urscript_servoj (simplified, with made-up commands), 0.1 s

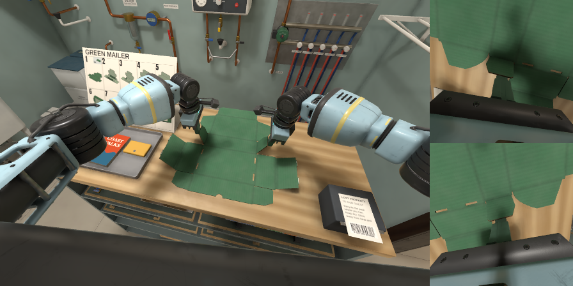R joints 90 26 -88 72 77 -75 -36, 588 -157 912, 13 7 -99, 99 -12 12, 0. L joints 89 17 -81 57 76 -77 -58, 619 125 916, 11 -11 -99, -99 12 -12, 0. Torso joints 491. Base. Head 6 49. Camera 126 8 1412, 66 7 -75, 10 -100 0
right: servoj([1.5777, 0.4572, -1.5330, 1.2587, 1.3456, -1.3035, -0.6356])
right: rq_move(255)
left: servoj([1.5469, 0.2929, -1.4137, 0.9943, 1.3294, -1.3480, -1.0117])
left: rq_move(255)
set_torso([0.491])
set_base([0.000, 0.000, 0.0000])
set_head([0.0989, 0.8487])

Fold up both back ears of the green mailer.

right: servoj([1.5721, 0.4352, -1.5191, 1.2799, 1.3286, -1.2474, -0.6002])
right: rq_move(254)
left: servoj([1.5298, 0.2793, -1.3858, 1.0315, 1.3278, -1.3061, -0.9793])
left: rq_move(254)
